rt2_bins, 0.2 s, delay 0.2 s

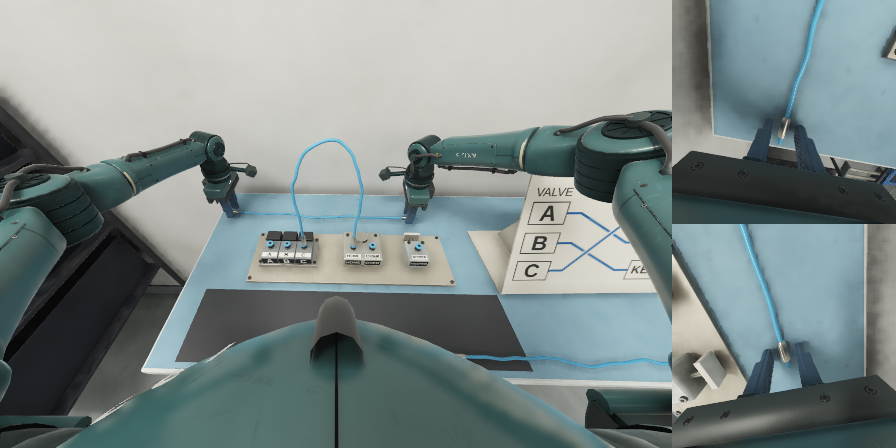R 575 -215 19, 0 -6 -100, 100 -8 0, 30. L 599 317 17, 0 5 -100, -100 3 0, 30. Base. Head 0 48. Camera 108 0 497, 67 0 -74, 0 -100 0

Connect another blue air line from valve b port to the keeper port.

0 128 128 128 128 128 128 185 128 128 126 128 128 128 185 128 128 128 128 128
